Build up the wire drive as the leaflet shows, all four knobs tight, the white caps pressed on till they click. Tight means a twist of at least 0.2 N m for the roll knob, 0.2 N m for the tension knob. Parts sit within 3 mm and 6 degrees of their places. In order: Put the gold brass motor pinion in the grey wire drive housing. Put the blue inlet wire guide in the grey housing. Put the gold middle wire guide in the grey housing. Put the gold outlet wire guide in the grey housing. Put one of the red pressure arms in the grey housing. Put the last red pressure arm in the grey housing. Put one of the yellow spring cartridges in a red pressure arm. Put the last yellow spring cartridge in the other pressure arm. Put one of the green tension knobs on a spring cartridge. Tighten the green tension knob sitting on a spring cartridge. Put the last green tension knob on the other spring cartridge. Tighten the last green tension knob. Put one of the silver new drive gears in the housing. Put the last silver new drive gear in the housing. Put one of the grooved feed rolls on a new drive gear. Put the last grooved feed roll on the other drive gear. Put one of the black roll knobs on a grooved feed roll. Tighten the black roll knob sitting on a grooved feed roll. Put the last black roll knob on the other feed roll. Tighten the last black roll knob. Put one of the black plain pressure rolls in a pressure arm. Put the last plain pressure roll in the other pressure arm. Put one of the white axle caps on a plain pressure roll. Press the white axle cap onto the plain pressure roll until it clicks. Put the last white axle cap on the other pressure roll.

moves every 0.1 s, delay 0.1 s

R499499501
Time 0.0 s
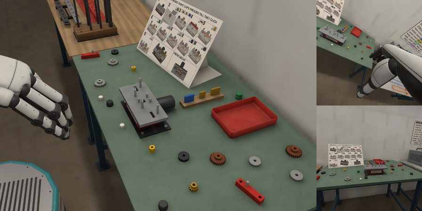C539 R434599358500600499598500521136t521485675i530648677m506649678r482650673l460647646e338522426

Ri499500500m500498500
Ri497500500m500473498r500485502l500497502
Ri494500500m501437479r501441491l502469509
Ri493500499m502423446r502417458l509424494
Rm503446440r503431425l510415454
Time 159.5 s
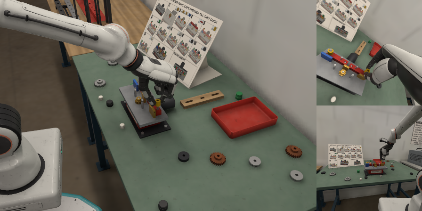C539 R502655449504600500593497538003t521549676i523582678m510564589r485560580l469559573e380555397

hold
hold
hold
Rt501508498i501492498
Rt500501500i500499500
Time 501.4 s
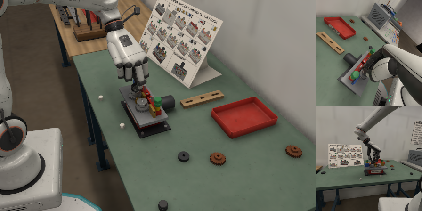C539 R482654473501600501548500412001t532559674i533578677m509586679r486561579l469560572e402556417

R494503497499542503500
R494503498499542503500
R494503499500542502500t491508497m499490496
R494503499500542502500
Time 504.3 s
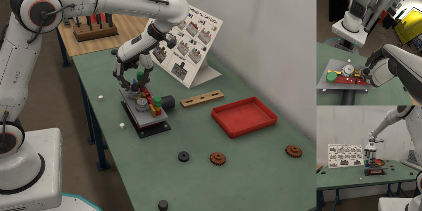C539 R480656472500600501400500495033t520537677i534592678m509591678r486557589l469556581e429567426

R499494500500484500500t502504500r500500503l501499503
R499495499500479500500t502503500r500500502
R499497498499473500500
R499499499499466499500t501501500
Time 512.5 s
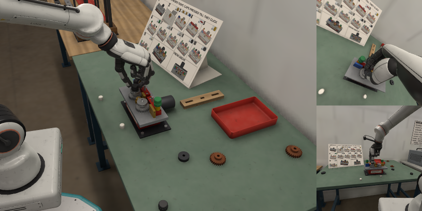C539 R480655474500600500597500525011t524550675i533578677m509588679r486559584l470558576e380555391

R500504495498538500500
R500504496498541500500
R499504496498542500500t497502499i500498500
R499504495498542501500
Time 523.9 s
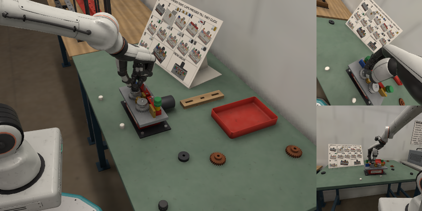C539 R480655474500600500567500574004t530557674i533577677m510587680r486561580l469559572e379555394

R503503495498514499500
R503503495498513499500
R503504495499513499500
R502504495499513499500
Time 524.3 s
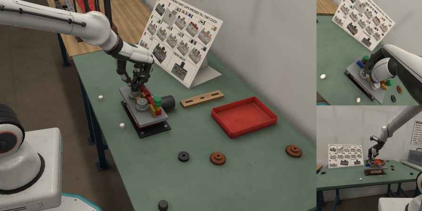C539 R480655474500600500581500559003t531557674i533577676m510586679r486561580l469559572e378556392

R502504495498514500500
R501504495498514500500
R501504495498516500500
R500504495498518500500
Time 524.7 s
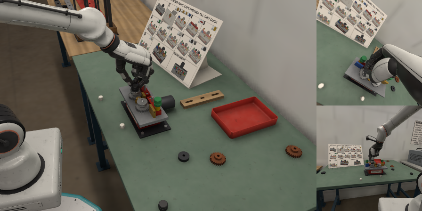C539 R481655474500600501592500540003t531557674i533577676m510586679r486561580l469559572e379556391

R500504494498520500500
R500504494498523500500
R500504494498525500500
R500504494498522500500
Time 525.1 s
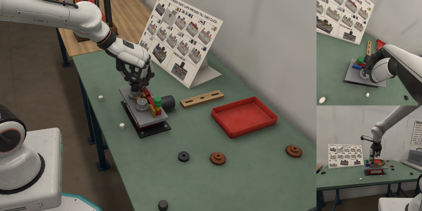C539 R481655474500600501600500509003t531557674i533577676m510586679r486561580l469559572e382555392

R499504495497518500500
R499504495497511500500
hold
hold
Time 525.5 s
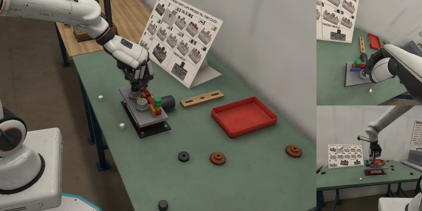C539 R482655474501600500599499487003t531557674i533577676m510586679r486561580l469559572e386554396

Rm499490496
Rt492499500i500502500m499493497r500499502l501499502
Rt491492501i500508501m499499498r500497508l501498505
Rt491487503i501512502m499503499r500498507l502496508
R498503494499500501500t490487503i501510502m500504499r500498510l501498509
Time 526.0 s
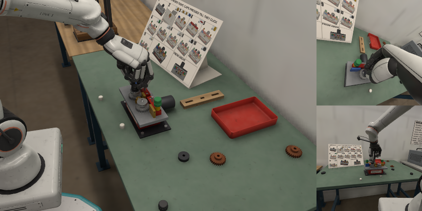C539 R482655474501600500599499487008t530554674i533582677m509586678r486558585l469558576e387554396

Rt489488503m500504500l500499506
Rt493493501i500502500m500502500r500499504l500500504
Rt499499500r500500502
Rt502502499m500499500
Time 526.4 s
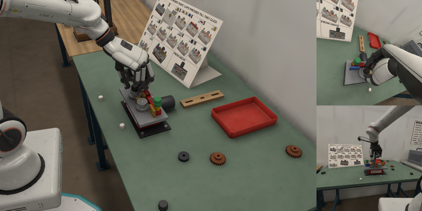C539 R481656473500600499599500487028t519540677i534589678m509590678r486557593l470555584e386555396

R500501499
R499501498
R499501498
hold
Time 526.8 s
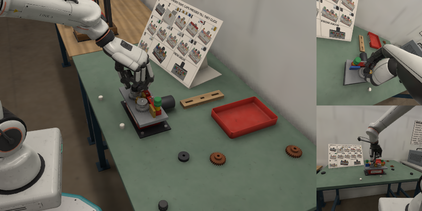C539 R481656472500600499599500487025t521543676i534590678m509589678r486557594l470555584e387554396

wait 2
Rt500504500i500495500m500495500
hold
Rt500504500i500495500m500495500
Rt500499500i499500500m500498500
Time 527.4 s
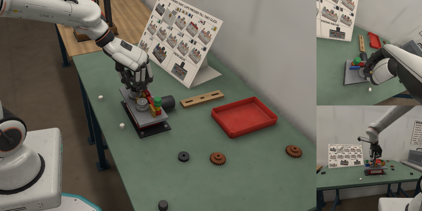C539 R481656472500600499599500487019t521546677i534587679m509586678r486557594l470555584e386554396

R500500499500502500500t501505499i499496499m500498499r500500499l500500499
R500500499500506500500t501511497i499494498m500495498r500500496l500500496
R500499499500511500500t502515496i499491497m500494497l501500496
R500499499500516500500r500500496l501501496
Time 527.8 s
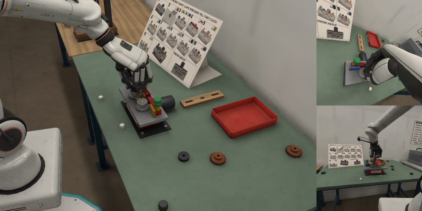C539 R481656472500600499598500481017t521547676i534586678m509584678r486557591l470555582e387554397

R500499499500518500500t502515496m499493497r500500496l501501496
R500499500499518500500i498492498r500500496
R500499500499518501500r500501496l500501497
R500500499500518501500r500501496l500501497
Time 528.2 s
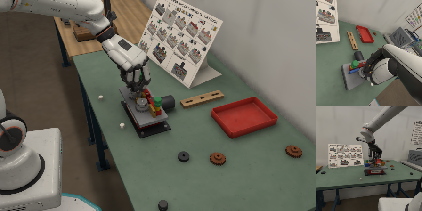C539 R481656472500600499589500455016t521547676i534585678m508583677r486557586l470557577e392554403

R500500499500518500500
R500499499500518500500m500495498r499501496l500501497
R500499499500518501500
R500499499500518501500
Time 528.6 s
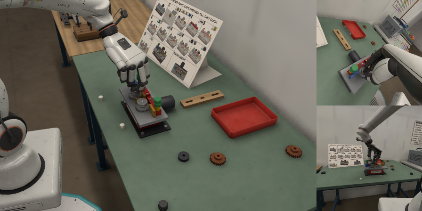C539 R481656472500600500574500432016t521547676i534585678m508583677r486558582l470558574e397555410

R500500499499518501500r500502499l500501499
R500500499499518500500
R500500499500518500500
R500500498500518501500r499502499
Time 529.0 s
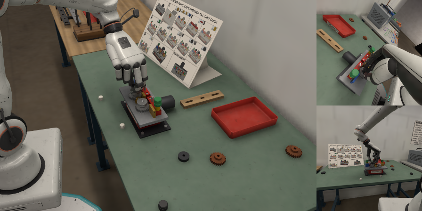C539 R481656472500600499552499415016t521547676i534585678m508583677r486560580l469559573e402557418

R500500498500518501500
R500500498500518501500
R500500498500518500500
R500500498500518500500
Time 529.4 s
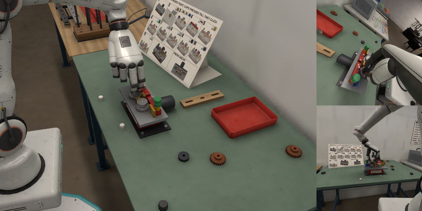C539 R480656472499600500526500403016t521547677i534585678m508582677r485561580l469559572e407559424

R500500498500518501500
R500500498500518501500
R500500498500518500500
R500500498500518500500
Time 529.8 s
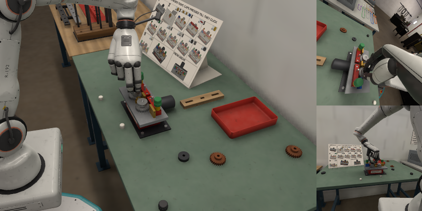C539 R480656472499600500499500400016t521547677i534585678m508582677r485561580l469559572e412562429

R500499498501518501500
R500500498501518501500
R500500498500518500500
R500499498500518500500
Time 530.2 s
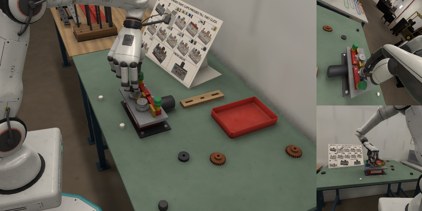C539 R480656472499600500471500404016t520547677i534585678m508582677r485561580l469559572e418564432

R500500498500518500500
R500500497501518500500
R500499497501518500500m500497499
R500500498500518501500
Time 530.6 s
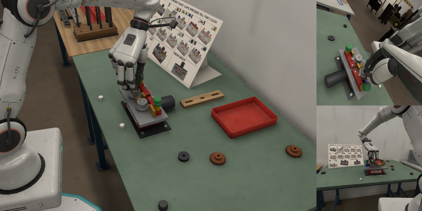C539 R480656472500600501446500416016t520546677i534584678m508582677r485561580l469559572e422566433

R500500498500518501500
R500499498501518500500
R499500498501519500500
R499500498501518500500
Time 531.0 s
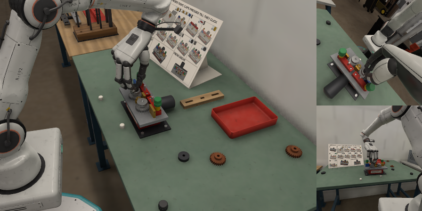C539 R480656472499600501425500434016t520547677i534585678m508583677r485561580l469559572e426568433

R500500498501518500500
R499499498501518500500
R499499498501518500500
R499500498501518500500
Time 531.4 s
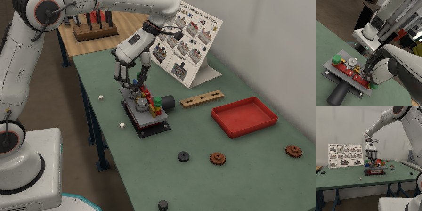C539 R480656473499600501409500457016t520547677i534585678m508583677r485561580l469559572e429569431

R499500498501518500500
R499499498501518500500
R499499498501517499500
R499499498501514499500
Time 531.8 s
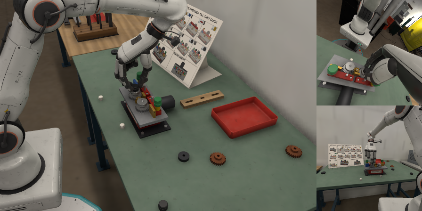C539 R480656473499600501401500484016t520547676i534585678m508583677r485561580l469559572e430568428

R499499498501509500500
R499499499501504500500t504516495
hold
hold
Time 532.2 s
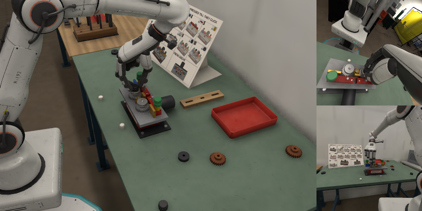C539 R480656473500600501400500496016t520547676i534585678m508583677r485561580l469559572e430567426

Rt501508498i499496499m500498500
Rt499500500i500499500m500499500
Rt500499500i500501500m500501500
Rt500499500i500502500m500502500
Rt500499500i500502500m500503500
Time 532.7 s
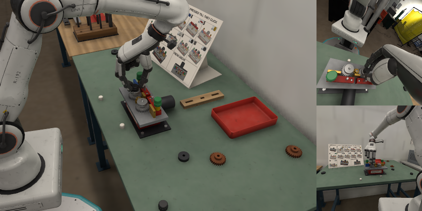C539 R480656473500600501400500495019t520545677i534586679m508583678r485561580l469559572e429567426

Rt500498500i500503500m500503500
Rt501496500i500504500m500505500r500497504l501498503
Rt501497500m500505500r501496505l501496505
Rt501500500r500498509l501497507
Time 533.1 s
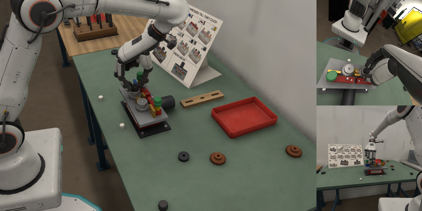C539 R480656473500600501400500495026t521542677i534590679m508588678r486559582l469558574e429567426

Rr500499506
R500498498500498500500i500500499
R499495497500493500500r500500503l500500502
R499493498500488500500r500500503l500500502
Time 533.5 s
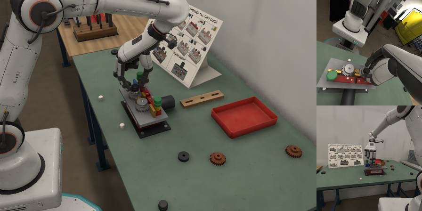C539 R480656473500600501400500493027t521542677i534591678m509591678r486557589l470556580e429567426

R499492499500484500500r500500503l500500502
R499494499500478500500r500500503l501500503
R499497499499472500500
R499499499499464499500
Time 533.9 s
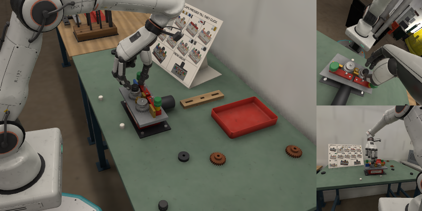C539 R480653472499600502407500464027t521542677i534591678m508591678r486557593l470555583e429568428

R499500499499457499500l500500501
R499500499499453500500
R499499500499451500500
R499499499499451499500
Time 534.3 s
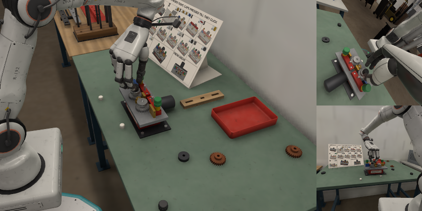C539 R480653472498600502448501415027t521542677i534591678m508591678r486557594l470555585e423566432

R499498499499452499500
R500499499499452499500
R500499499499451499500
R499499499500450499500
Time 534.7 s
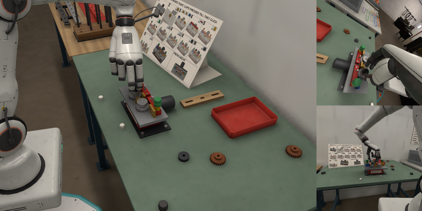C539 R481654472498600500520501402027t521542677i534591678m508591678r486557594l470555585e411561427

R499498499500452499500
R499498499501452499500
R499499500501451499500
R498499499501451499500
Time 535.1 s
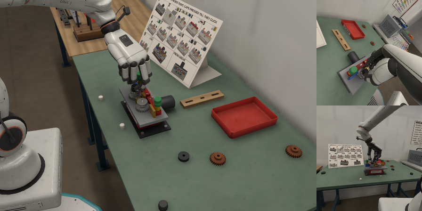C539 R481654472498600498581501441027t521542677i534591678m508591678r486557594l470555585e397555411

R498498499501451499500
R499498498502456499500
R500498498502464499500
R500498499502469499500
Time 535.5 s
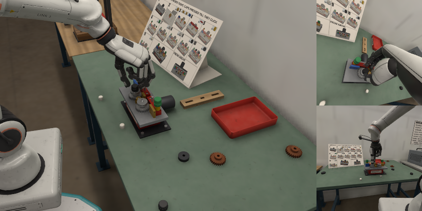C539 R481654472499600497600502506027t521542677i534591678m508591678r486557594l470555585e385555394

R499499500502473499500
R500498499502477499500
R501499498502479500500
R501498499502481500500
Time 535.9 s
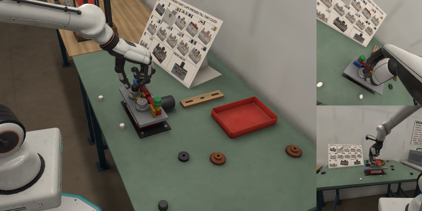C539 R481653473500600497590501544027t521542677i534591678m508591678r486557594l470555585e379556391

R501499499501482500500
R500499499501482500500
R500499499501482500500
R501499500501482500500
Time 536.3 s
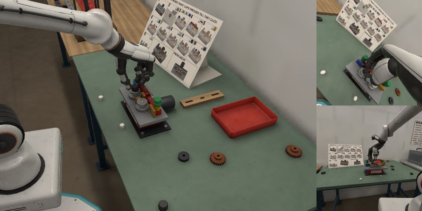C539 R481653473501600498573501568027t521542677i534591678m508591678r486557594l470555585e378556392

R501499500501480500500
R500500500501479500500
R500499499501476501500
R500500499501473501500
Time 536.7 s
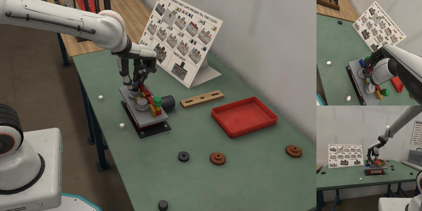C539 R480653473502600498549500587027t521542677i534591678m508591678r486557594l470555585e381555396

R501500500501471501500
R501500499500467501500
R501500499500463501500
R500501500500458502500m501502501
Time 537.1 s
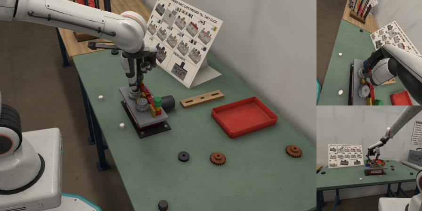C539 R480653473503600500503500600026t521542677i534591678m508589677r486557594l470555585e392554401

R500501500499455502500
R501501500499457502500
R501500500499463502500
R500503499499470502500
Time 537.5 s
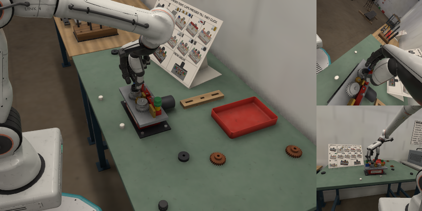C539 R480653473503600502442501581027t521542677i534591678m509591678r486557594l470555585e410557409

R500506500499477502500t500501500m500498500
R500507500499483502500t500503499m500498499
R500507500499487501500t500501500m500499500
R499504499499492501500t500502500m500499500
